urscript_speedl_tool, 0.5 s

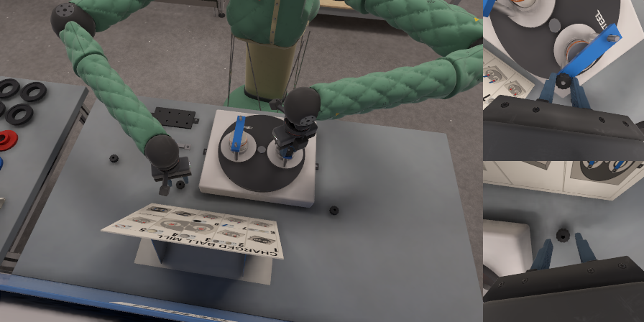R -208 857 354, 0 100 0, -98 0 -20, 44. L 144 721 399, 0 100 0, 91 0 41, 28. Base. Camera 903, 0 89 45, 100 0 0

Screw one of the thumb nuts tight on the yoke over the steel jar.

speedl(in_tool([0.000, 0.000, 0.000, 0.00, 0.00, 0.00]), a=5) # right
rq_move(153) # right
speedl(in_tool([0.000, -0.001, 0.000, 0.00, 0.00, 2.05]), a=5) # left
rq_move(255) # left
set_base([0.000, 0.000, 0.000])
